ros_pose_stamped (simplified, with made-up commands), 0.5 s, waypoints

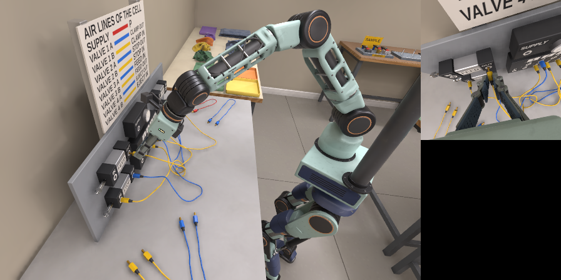R 483 553 201, 45 31 -84, 57 -82 0, 13. Base. Camera 3 850 692, 46 -63 -62, -76 -64 8
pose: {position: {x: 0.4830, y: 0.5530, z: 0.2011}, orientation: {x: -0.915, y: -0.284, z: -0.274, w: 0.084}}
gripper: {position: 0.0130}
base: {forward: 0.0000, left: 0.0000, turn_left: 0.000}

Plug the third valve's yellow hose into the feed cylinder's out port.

pose: {position: {x: 0.4989, y: 0.5615, z: 0.2027}, orientation: {x: -0.912, y: -0.284, z: -0.282, w: 0.086}}
gripper: {position: 0.0005}
base: {forward: -0.0001, left: -0.0001, turn_left: 0.000}
